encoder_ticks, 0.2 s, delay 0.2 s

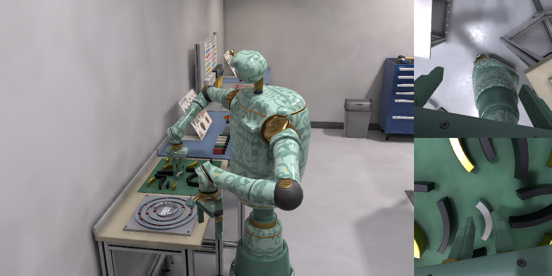R joints 76 85 -110 111 91 -66 -12, 309 -449 917, 1 0 -100, 88 -47 1, 25. L joints 56 69 -65 129 108 -109 108, 336 296 1024, 0 0 -100, 27 -96 0, 110. Torso joints 435. Base. Camera 634 1437 1804, -24 -91 -35, -96 26 -3
2914,3010,802,3311,3086,1295,1912,25,2682,2832,1305,3514,3280,808,3276,110,435,0,0,2048

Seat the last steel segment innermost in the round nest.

2907,3031,805,3289,3099,1308,1921,25,2682,2831,1305,3513,3280,807,3276,110,435,0,0,2048
